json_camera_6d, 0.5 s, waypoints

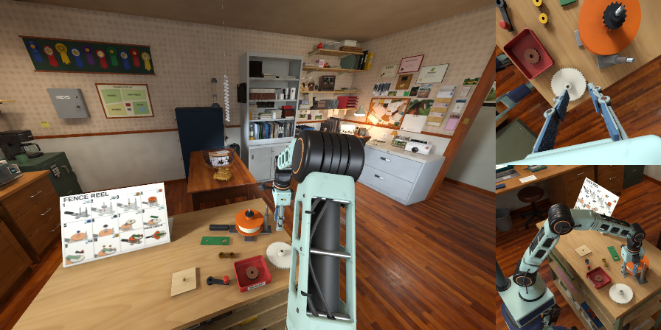R 137 254 742, 0 92 39, 1 -39 92, 46. Camera 683, 0 -92 -39
{"arm": {"position": [0.137, 0.254, 0.742], "rotation": [-1.000, -0.005, 0.012, 0.012, -0.394, 0.919], "gripper": 0.046}}

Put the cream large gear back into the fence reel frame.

{"arm": {"position": [0.154, 0.353, 0.742], "rotation": [-1.000, -0.005, 0.012, 0.014, -0.387, 0.922], "gripper": 0.046}}
